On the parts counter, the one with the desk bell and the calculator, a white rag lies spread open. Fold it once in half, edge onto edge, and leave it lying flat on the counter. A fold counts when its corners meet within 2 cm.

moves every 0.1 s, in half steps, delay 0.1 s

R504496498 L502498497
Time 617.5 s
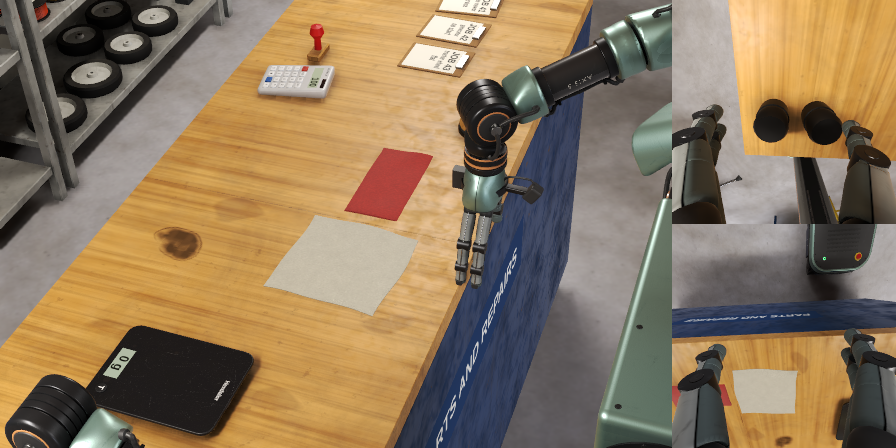C540 R537774566500600500463500407126t500425646i512574647m488574647e612689571 L414774439500600500537500593126t500575645i512426647m488426647e484743411

R504492498e494486501 L502492497
R505478496e497476501 L502478497e497478501
R505462496e500464500 L501462498e497462501
R505450496e500460500 L502452497e497454501
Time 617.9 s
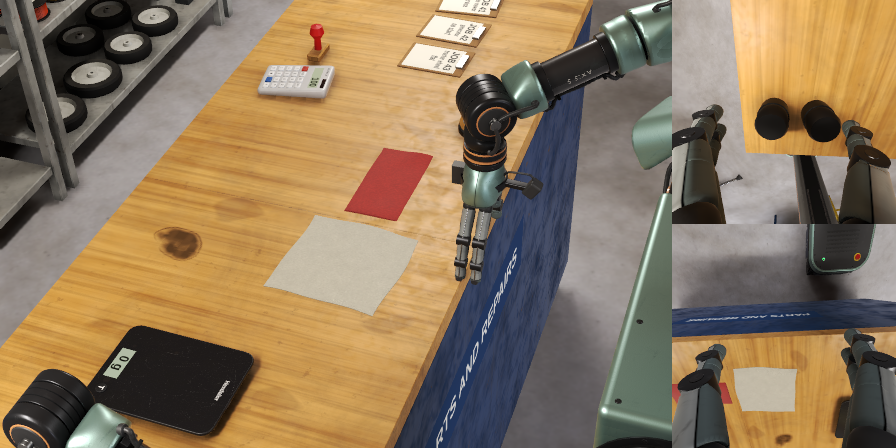C540 R537771566500600500463500407126t500425646i512574647m488574647e612687571 L414771439500600500537500593126t500575645i512426647m488426647e484741411

R505448496e501458498 L502450497e497452501
R505454496e498458499 L502456497e497456501
R506462499e496456499 L502464497e500460500
R504474498e490450500 L502476497e501464498
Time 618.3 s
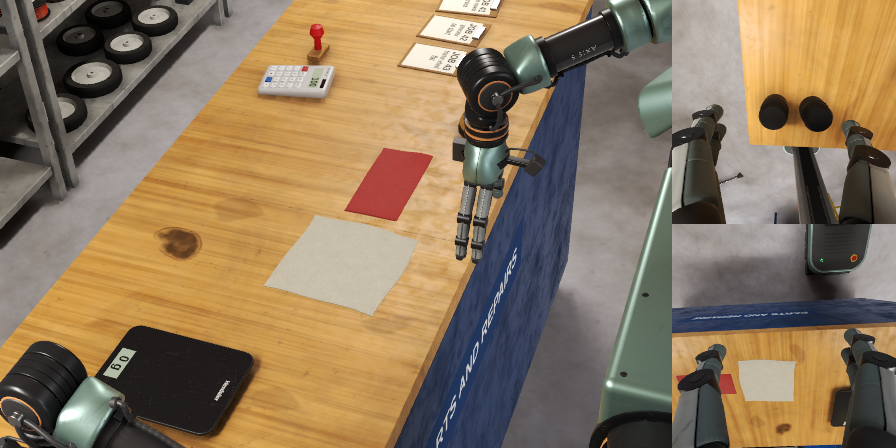C540 R537761566500600500463500407126t500425646i512574647m488574647e613679571 L414761439500600500537500593126t500575645i512426647m488426647e483732411

R504490498
hold
hold
hold
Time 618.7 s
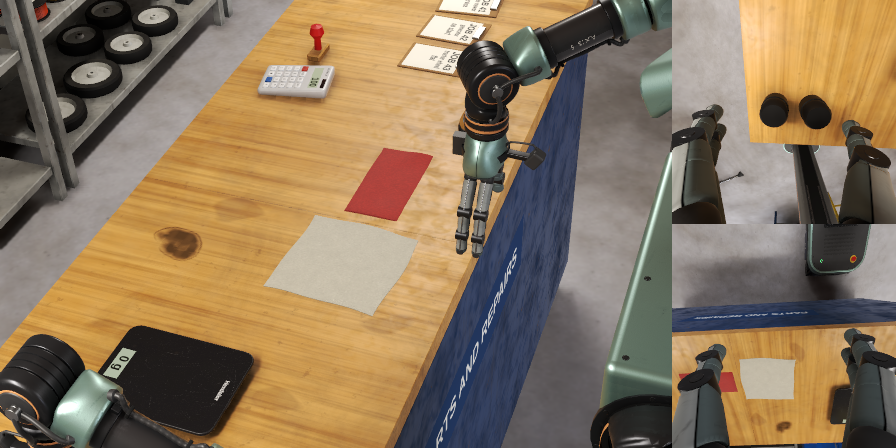C540 R537759566500600500463500407126t500425646i512574647m488574647e612674571 L414760439500600500537500593126t500575645i512426647m488426647e484728411

hold
hold
R502498494499502502500
R497498491495504504500
R493500488491506506500
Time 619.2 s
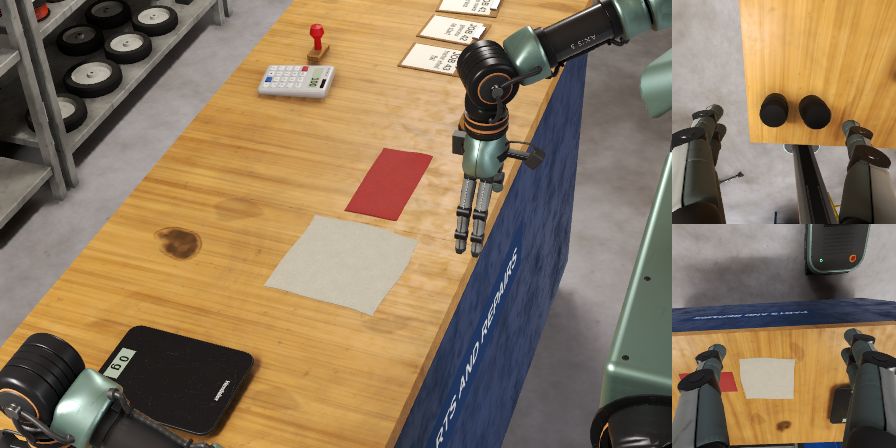C540 R537759566500600499462499407126t500425646i512574647m488574647e612674571 L414759439500600500537500593126t500575645i512426647m488426647e484728411

R488502482489508509500
R482502480484512513500
R475500476480516515500
R469498474476520518500
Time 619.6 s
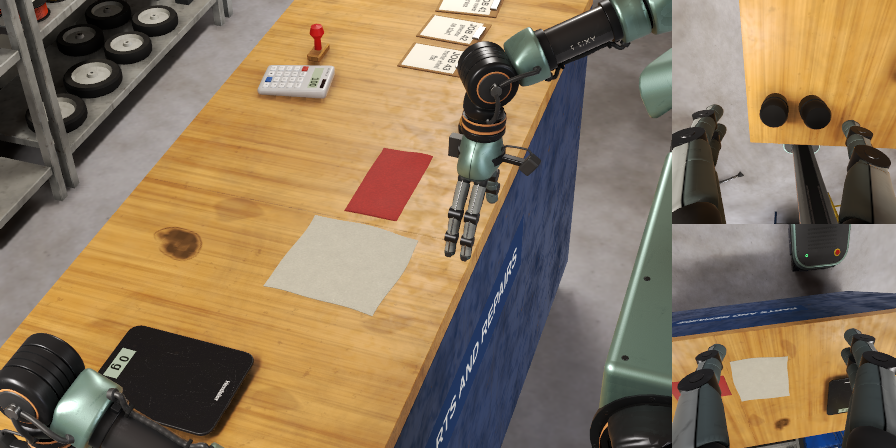C540 R533760562493599490457488411126t500425646i512574647m488574647e613677571 L414759439500600500537500593126t500575645i512426647m488426647e484728411

R465494474475522519500
R458490474470526523500
R451486476466530525500
R447482481465534527500
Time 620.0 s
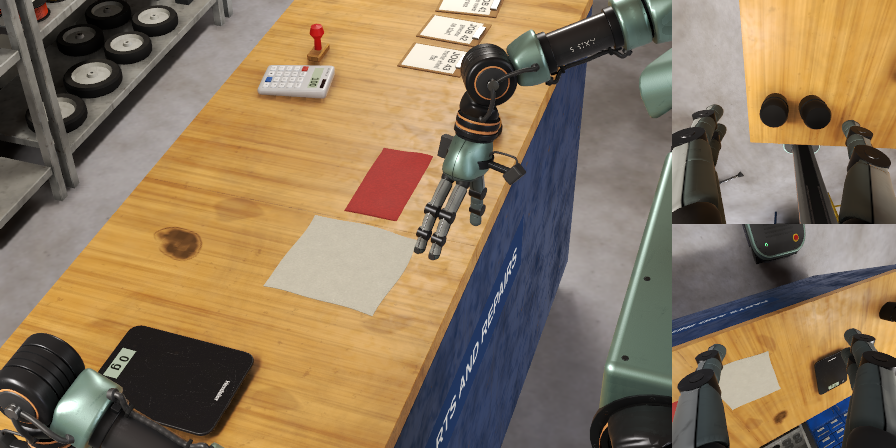C540 R524759557476593473446464424126t500425646i512574647m488574647e615682572 L414759439500600500537500593126t500575645i512426647m488426647e484728411

R442476489462540527500e510534500
R440470500458542530500e508530498
R438464513457546531500e507538497
R438462528455552530500e515548496
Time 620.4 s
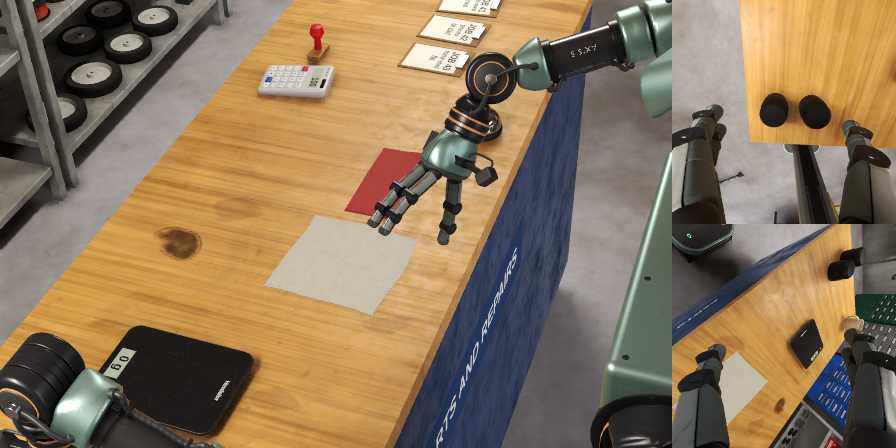C540 R509754555448575459439434457126t500425646i512574647m488574647e617689572 L414759439500600500537500593126t500575645i512426647m488426647e484728411

R441460544451558529500e512552493
R449462564449562528500e513554492
R459468578448564527500e513558487
R473476583444564525500
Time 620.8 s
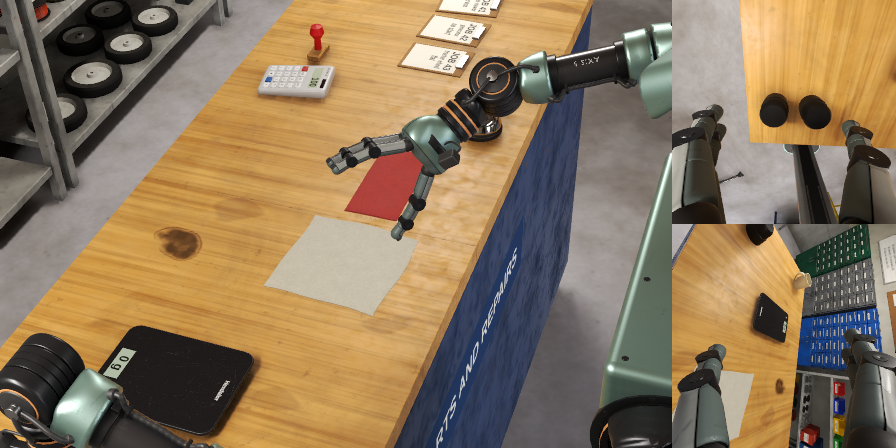C540 R495746565418546466448415510126t500425646i512574647m488574647e619699571 L414759439500600500537500593126t500575645i512426647m488426647e484728411

R485486579438562523500
R493496560433556520500
R496500531427546518500
R494496501420536518500
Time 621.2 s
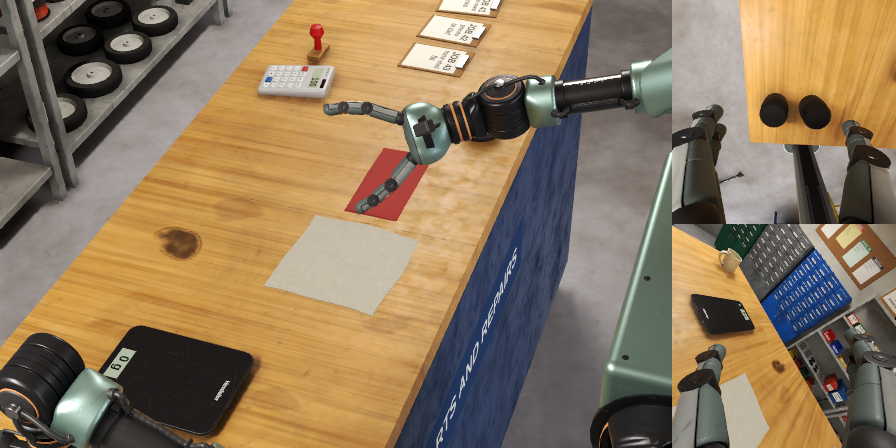C540 R489743583403522492479428566126t500425646i512574647m488574647e621711568 L414759439500600500537500593126t500575645i512426647m488426647e484728411

R491492484418530517500
R493494500422536515500
R501506542442544507500
R513522581466552494500
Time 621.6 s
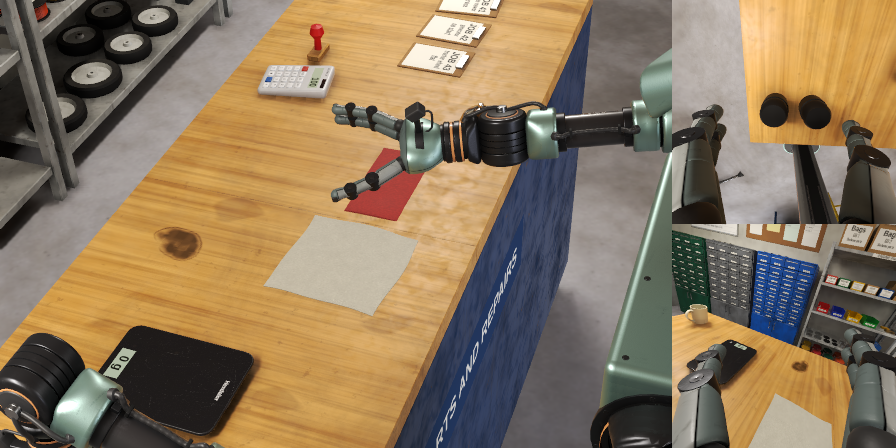C540 R487742585401511510508479598126t500425646i512574647m488574647e622724563 L414759439500600500537500593126t500575645i512426647m488426647e484728411

R528536601482554483500
R539540602490550479500
R551542600490550476500
R558544585489550473500
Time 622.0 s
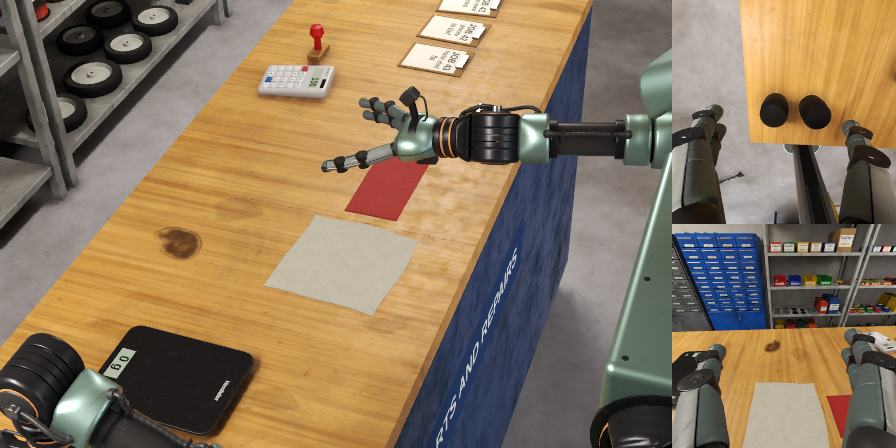C540 R491750607414524544544495589126t500425646i512574647m488574647e619730561 L414759439500600500537500593126t500575645i512426647m488426647e484728411

R566546574486548471500
R568548561483546472500
R565552547480542469500
R553556529474534468500
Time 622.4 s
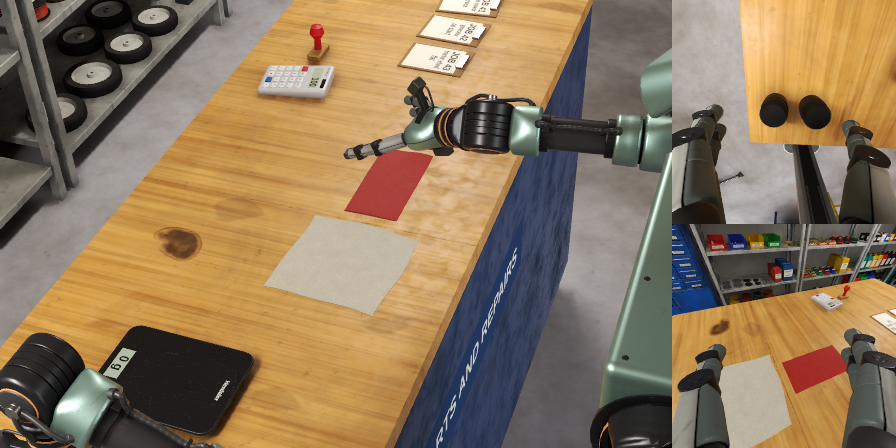C540 R505762624441546566572492569126t500425646i512574647m488574647e615733560 L414759439500600500537500593126t500575645i512426647m488426647e484728411

R528556509469520467500
R500550490473502469500
R480536479478486473500
R475526476481478475500
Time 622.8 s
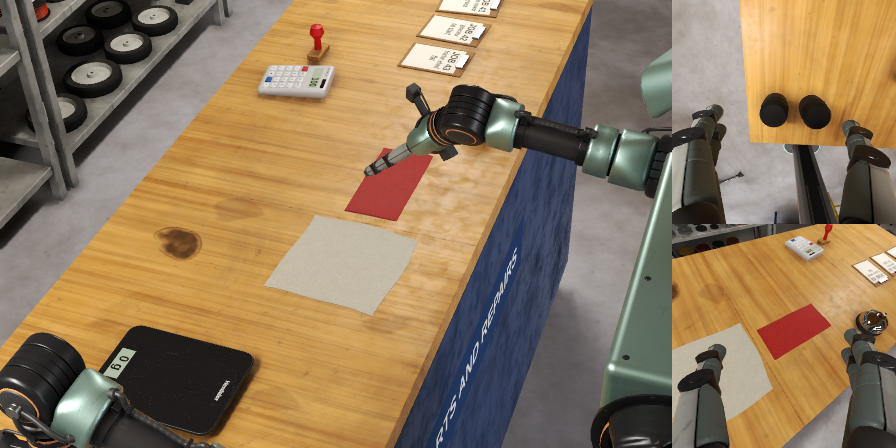C540 R511775628465571562578486561126t500425646i512574647m488574647e604740557 L414759439500600500537500593126t500575645i512426647m488426647e484728411

R475518476485474480500
R473516472486470481500
R473512472488468482500
R471510471488468485500
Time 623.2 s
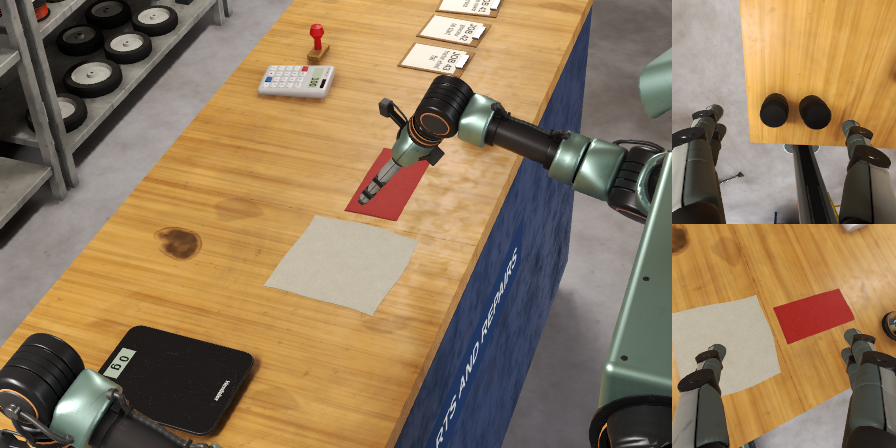C540 R505781622468583545562483576126t500425646i512574647m488574647e592743555 L414759439500600500537500593126t500575645i512426647m488426647e484728411

R469508467489466488500
R470504465491466489500
R472500466490468490500
R472498466490470493500
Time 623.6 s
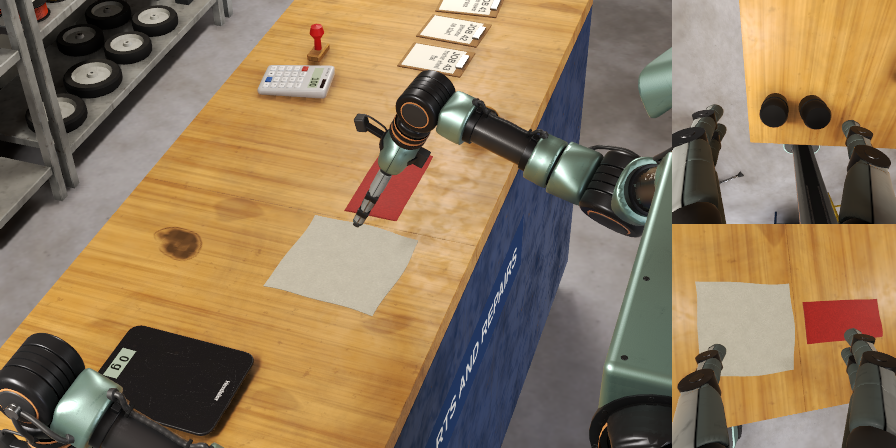C540 R498784615467590529539485591126t500425646i512574647m488574647e583744554 L414759439500600500537500593126t500575645i512426647m488426647e484728411

R473496465492472494500
R475496466493472495500
R477494470494474498500
R480492472494476498500
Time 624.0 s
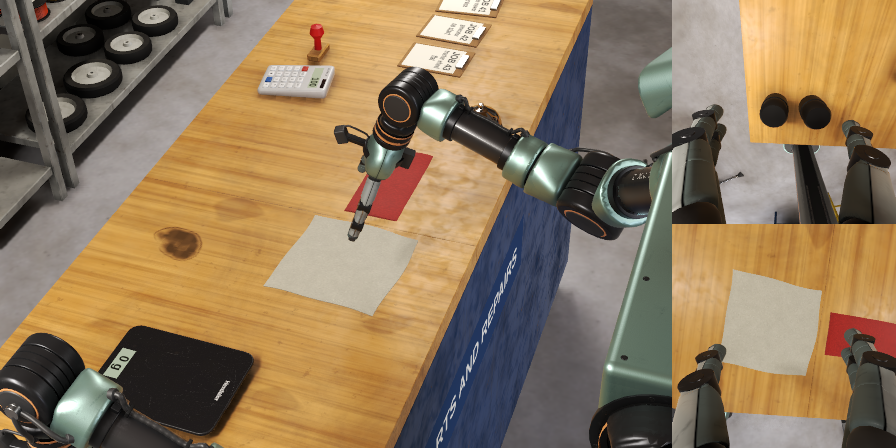C540 R492784608467593516516489598126t500425646i512574647m488574647e575743553 L414759439500600500537500593126t500575645i512426647m488426647e484728411

R484494474494480498500
R482492476496482499500
R486494478496484499500
R490492483497488501500
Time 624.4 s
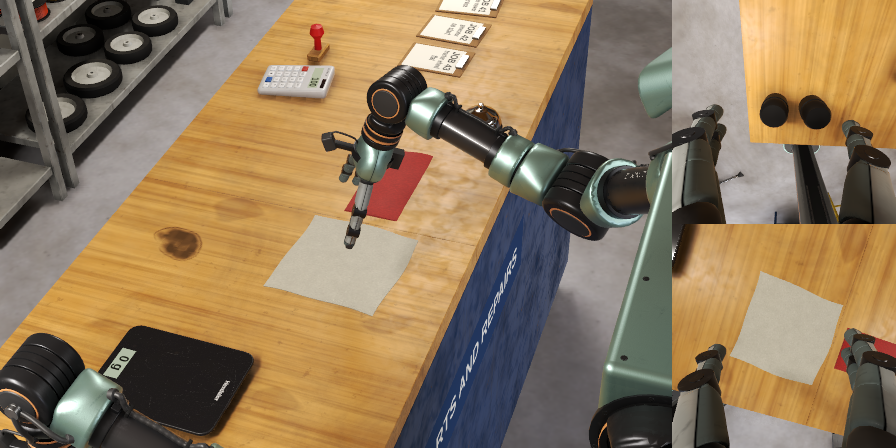C540 R488783602466594506500494600126t500425646i512574647m488574647e571742552 L414759439500600500537500593126t500575645i512426647m488426647e484728411

R495494489499492502500
R498496492499494502500
R499496494
hold
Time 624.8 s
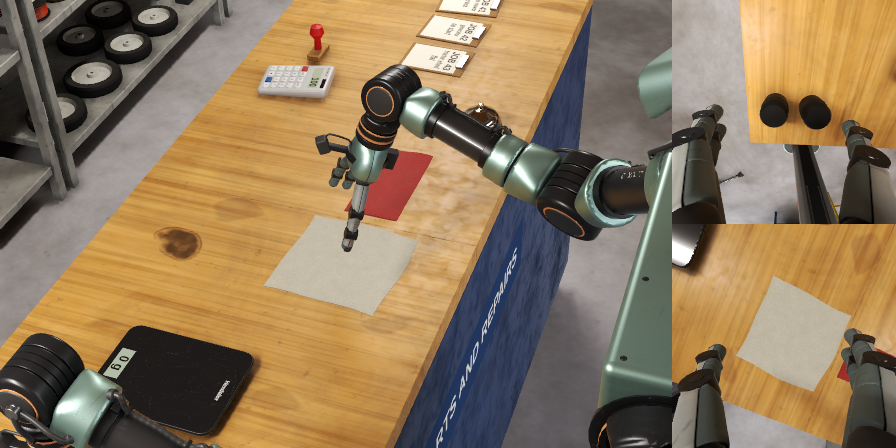C540 R486782600465594502493495600126t500425646i512574647m488574647e569742552 L414759439500600500537500593126t500575645i512426647m488426647e484728411

hold
hold
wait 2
R503494495
R506494495
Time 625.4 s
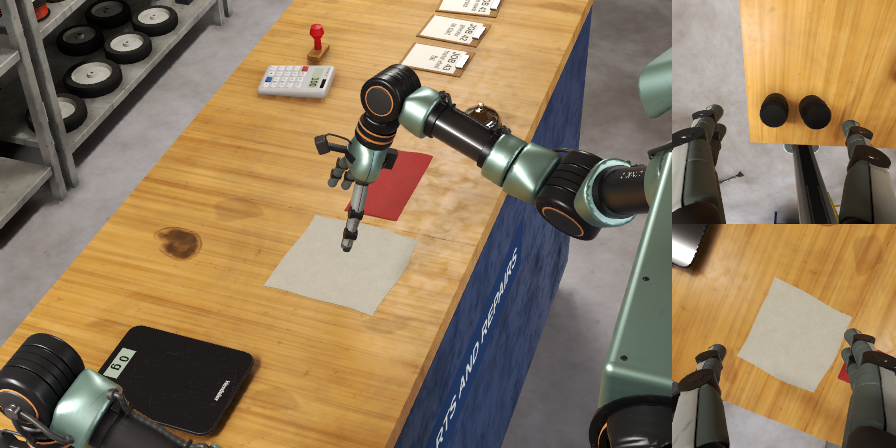C540 R485782600465594502493496600126t500425646i512574647m488574647e569741551 L414759439500600500537500593126t500575645i512426647m488426647e484728411

R505496496
hold
hold
R501516496t500507500i500494500m500494500
R500538493t500512500i500488500m500488500
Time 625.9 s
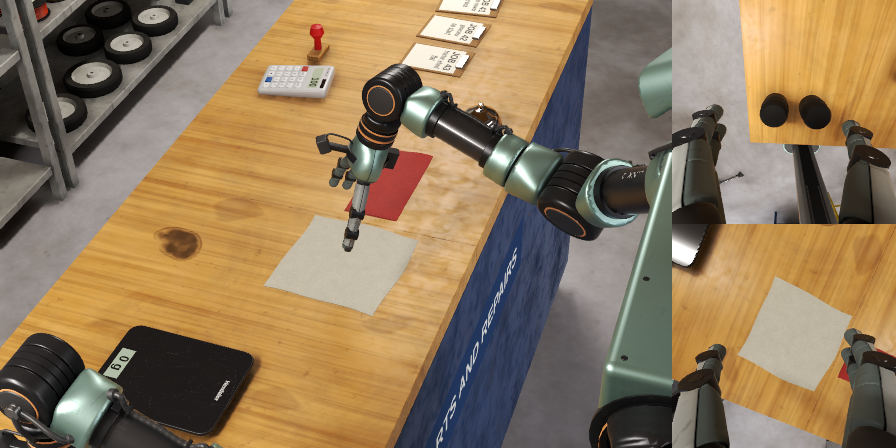C540 R486782599465594502493496600126t500425646i512574647m488574647e569742552 L414759439500600500537500593126t500575645i512426647m488426647e484728411

R501556491t500511500i500489500m500489500
R500568490501500498500t500509499i500490499m500490499
R500572493t500507500i500496500m500496500
R500572493t500506500i500496500m500496500
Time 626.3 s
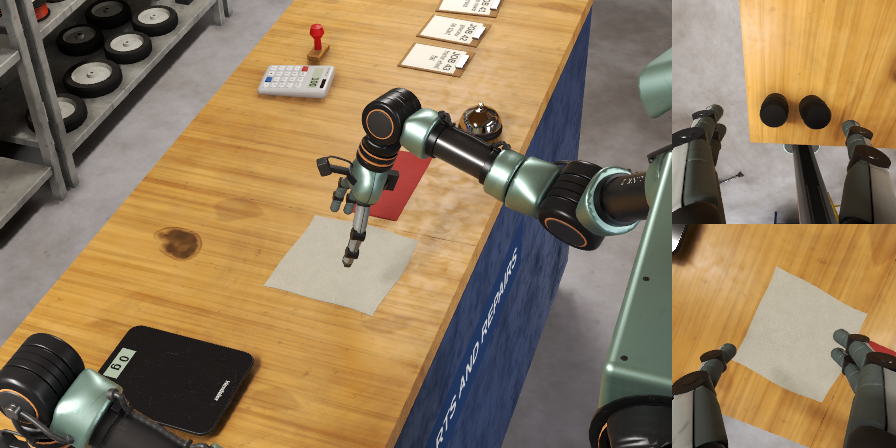C540 R485794598466594502493496600105t500438646i512560647m488560647e569744549 L414759439500600500537500593126t500575645i512426647m488426647e484728411

R501556496t500498500
R502540497t500504502i500490501m500490501
R502520497t500501500i500497500m500497500
R504504498t500505500i500497500m500497500
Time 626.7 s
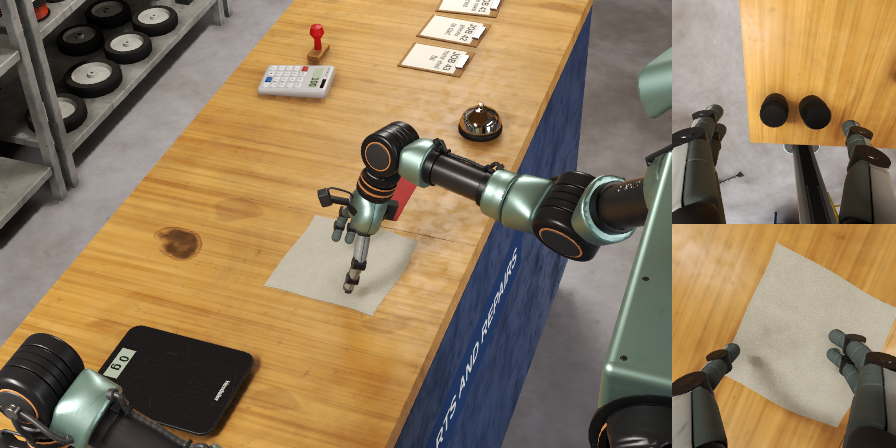C540 R485807598466594502492495600097t500441646i512555647m488555647e567746546 L414759439500600500537500593126t500575645i512426647m488426647e484728411

Rt500514500i500491500m500491500
Rt500500499i500499500m500499500
Ri500504499m500504499
R501502498
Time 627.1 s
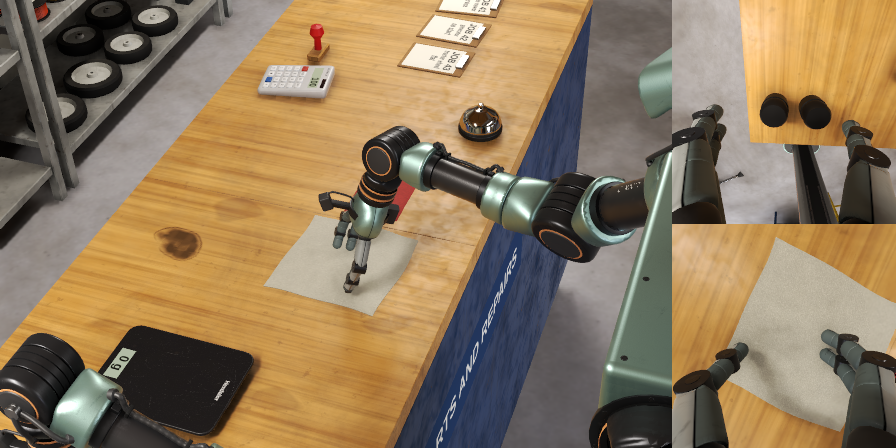C540 R485808598466594502493495600080t500451647i512548647m488548647e567746546 L414759439500600500537500593126t500575645i512426647m488426647e484728411

R501506498
R501508496i500502500m500502500
R502508497
R502508497
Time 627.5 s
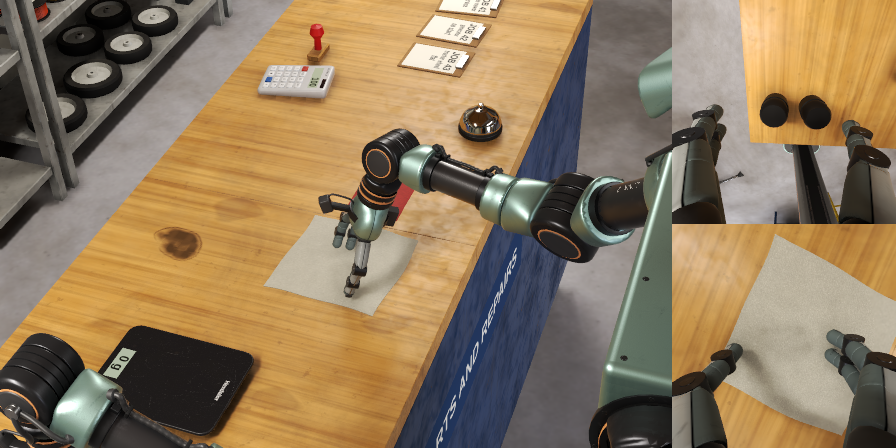C540 R485810598466594502493495600093t500445645i512555646m488555646e566746545 L414759439500600500537500593126t500575645i512426647m488426647e484728411

R502508497499500502500
R502508497
R501508498
R502510497
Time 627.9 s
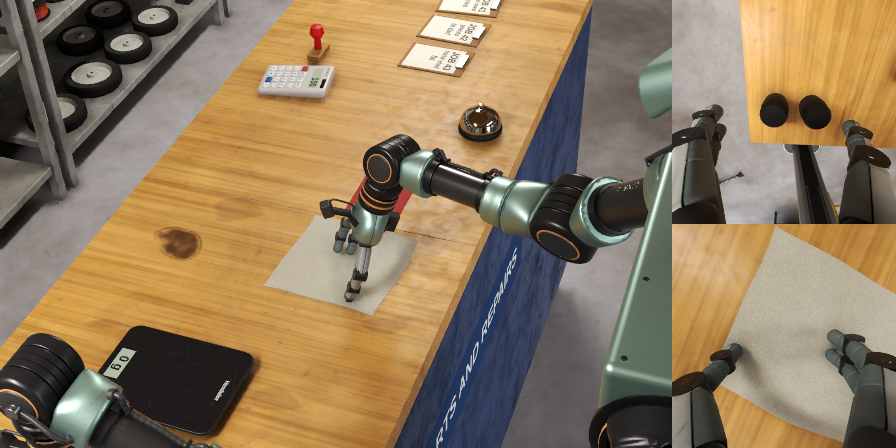C540 R485812598466594501493496600094t500444645i512555647m488555647e566746545 L414759439500600500537500593126t500575645i512426647m488426647e484728411

R502496497
hold
hold
hold
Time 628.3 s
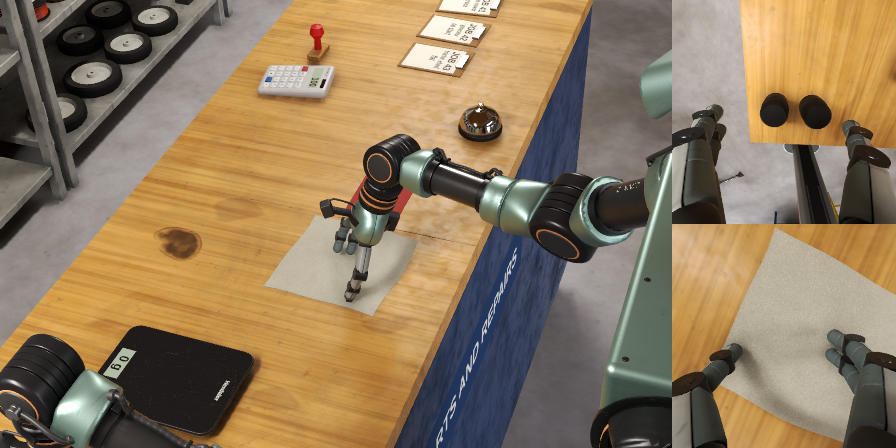C540 R485812598466594501493496600094t500444645i512555647m488555647e565746545 L414759439500600500537500593126t500575645i512426647m488426647e484728411

hold
hold
R502498497
R499500497
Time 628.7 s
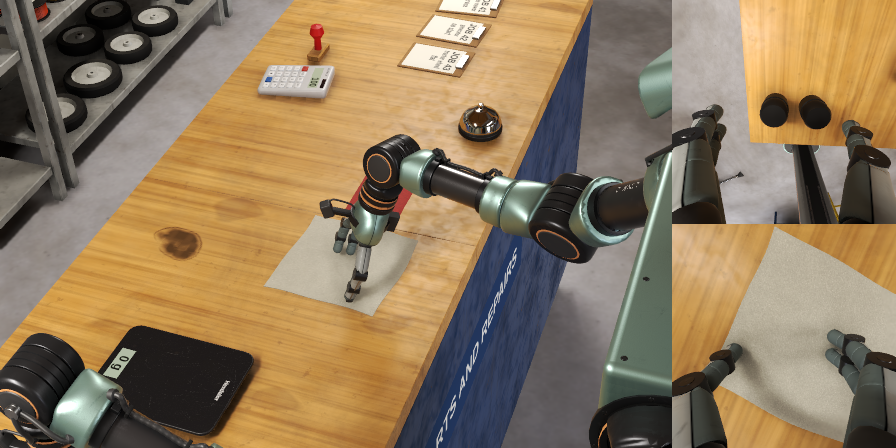C540 R485812598466594501493496600094t500444645i512555647m488555647e566746545 L414759439500600500537500593126t500575645i512426647m488426647e484728411

R503502495
R515502488501498496500
R530504481500498493500
R540508477501500491500
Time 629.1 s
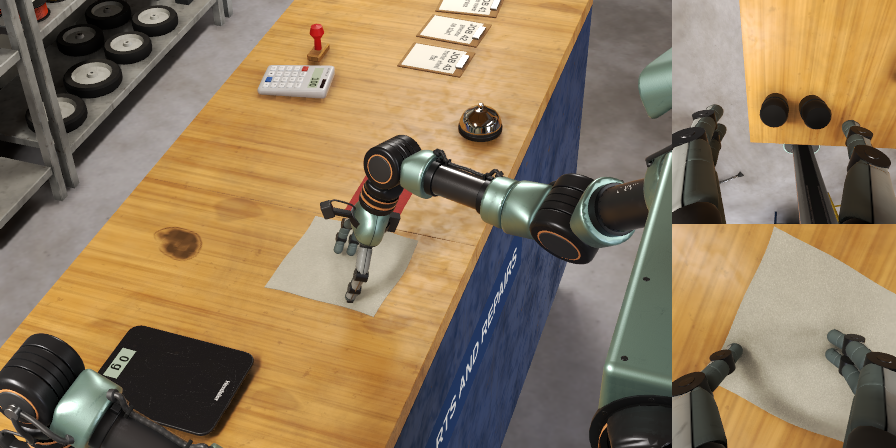C540 R486812597467594501492496600094t500444645i512555647m488555647e566747545 L414759439500600500537500593126t500575645i512426647m488426647e484728411

R546510471501498488500t500499500
R549512468501498488500
R546514468501498488500
R541514468500498486500m500499500
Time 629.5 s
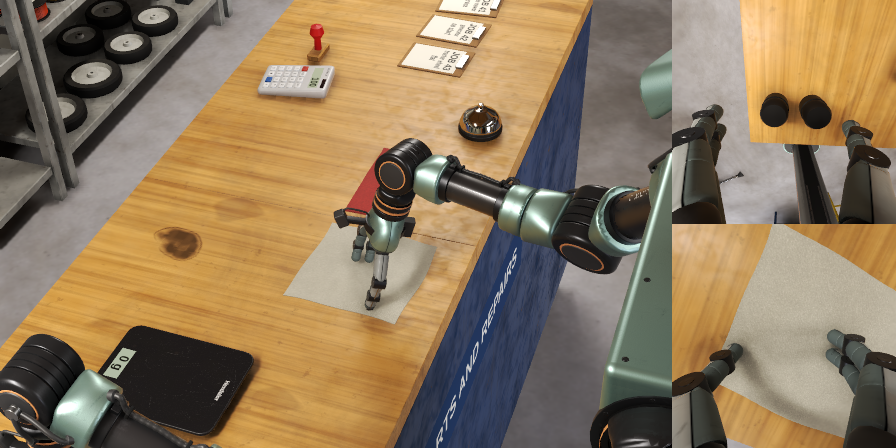C540 R494812592473596501491497600093t500445645i512555647m488556646e574751544 L414759438500600500537500593126t500575645i512426647m488426647e484728411

R538514465500498486500t500498501
R535514463500498486500
R531512465502496487500m500497501
R528512463502496487500
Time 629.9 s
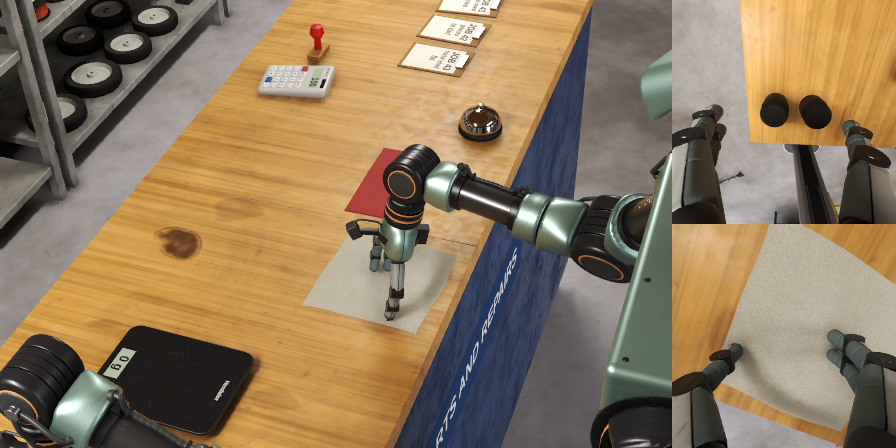C540 R501812585481598500490498599094t500445646i512555647m488556646e579754542 L414759438500600500537500593126t500575645i512426647m488426647e484728411

R525510464502498487500m500497501
R520510463502498487500t500499500
R516510462502498487500
R511508462501498488500m500497500
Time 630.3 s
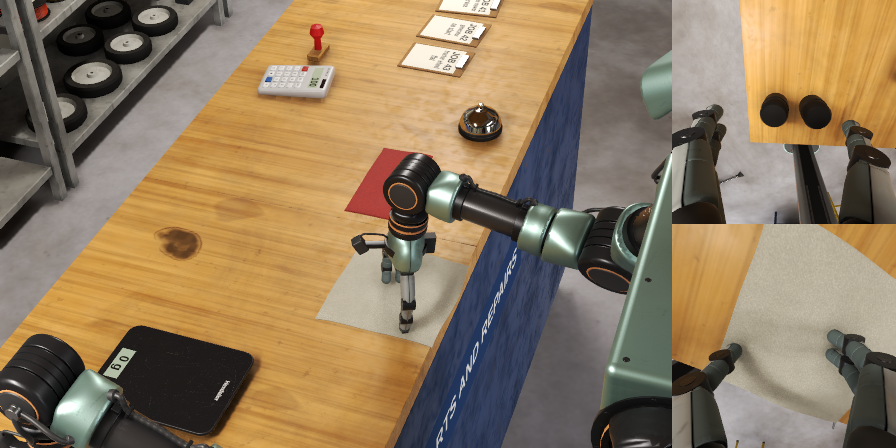C540 R506812578490600500487498599095t500443646i512555647m488555647e581757539 L414759439500600500537500593126t500575645i512426647m488426647e484728411

R508506464501498488500
R503506468500498490500
R501506477500500493500
R503504485
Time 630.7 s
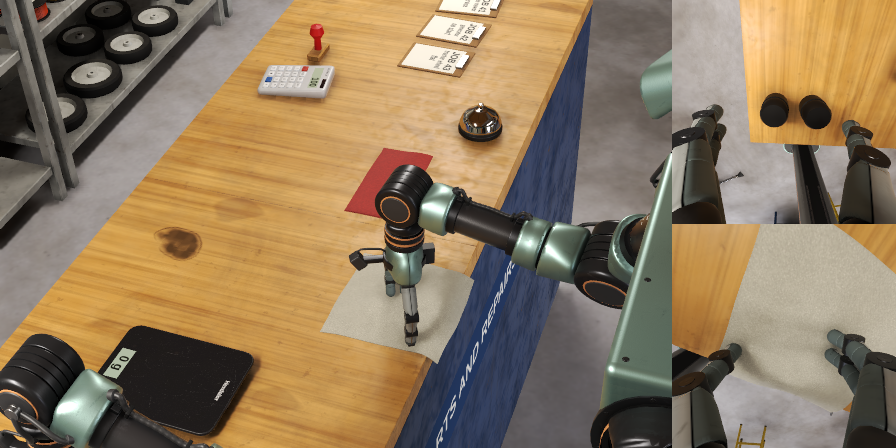C540 R507813571498600500486500599094t500443646i512555647m488555646e579759534 L414759439500600500537500593126t500575645i512426647m488426647e484728411

hold
hold
Rt500501500
R504500498m500499501
R504484498i500499500
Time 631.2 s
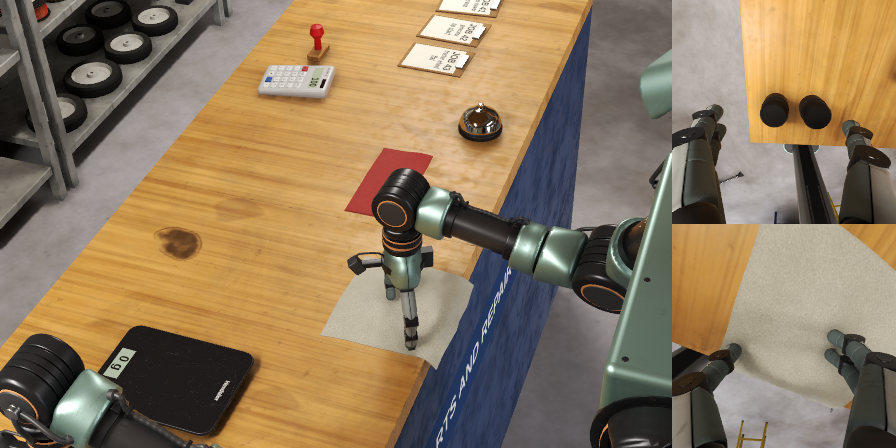C540 R507813570499600500486500599094t500443646i512555647m488554646e578759533 L414759439500600500537500593126t500575645i512426647m488426647e484728411

R506470495503494502500
R517464490508478506500m500501500
R531468483513462509500
R541476475520448514500
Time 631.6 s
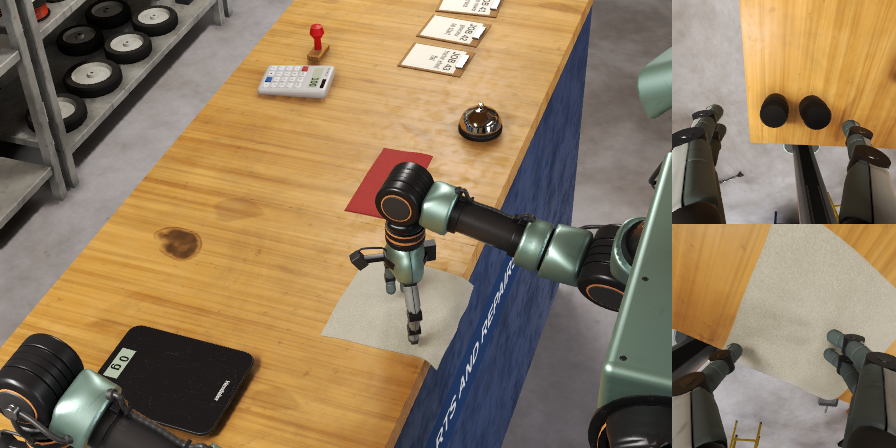C540 R509808569498600503479497598093t500444645i512555646m488553647e582760534 L414759439500600500537500593126t500575645i512426647m488426647e484728411

R549486471524438519500
R550494469524436519500
R549502471522436517500
R548514472522436517500
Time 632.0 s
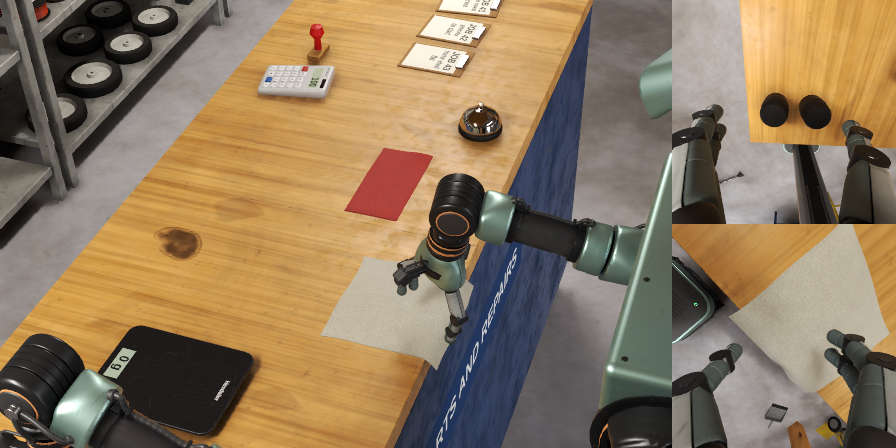C540 R518804564481597515442476578093t500444645i512555646m488554647e605760534 L414759439500600500537500593126t500575645i512426647m488426647e484728411

R544520474520440516500
R537516477517452514500
R526510484512466511500
R513504492
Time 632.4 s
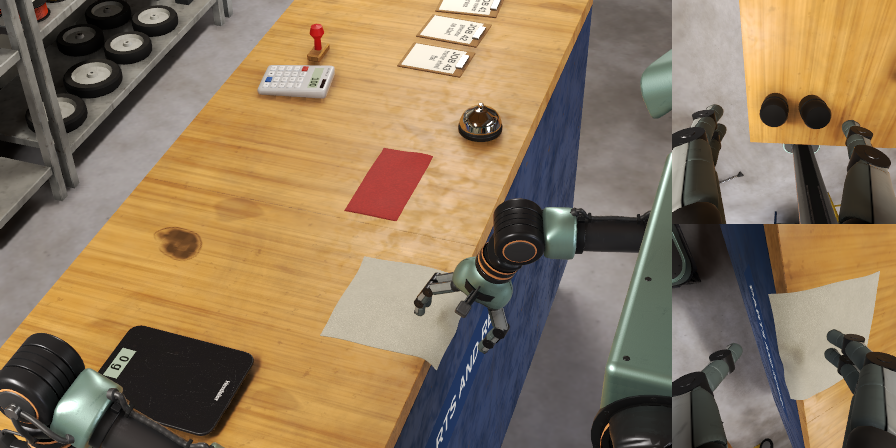C540 R527808558462591518419459541093t500444646i512555646m488554647e628749538 L414759439500600500537500593126t500575645i512426647m488426647e484728411

R502500497502496501500
hold
R501498498
Rt500515500i500505501m500507500
